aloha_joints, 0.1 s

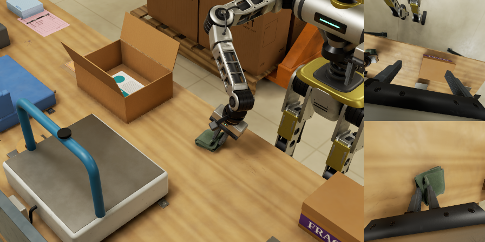R joints 89 11 -115 77 -97 82 57, 491 -105 36, 7 -34 -94, 18 -92 35, 16. L joints 134 62 -98 110 121 -111 53, 341 276 374, 0 0 -100, 0 100 0, 110. Torso joints 471. Camera 1447 731 1234, -51 -54 -66, -73 69 0
[2.333, 1.086, -1.714, 1.926, 2.106, -1.936, 0.919, 1.00, 1.557, 0.194, -2.015, 1.336, -1.685, 1.423, 0.989, 0.15, 0.471]

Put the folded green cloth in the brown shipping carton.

[2.333, 1.082, -1.713, 1.926, 2.108, -1.935, 0.921, 1.00, 1.594, 0.254, -1.960, 1.369, -1.621, 1.435, 0.938, 0.51, 0.471]
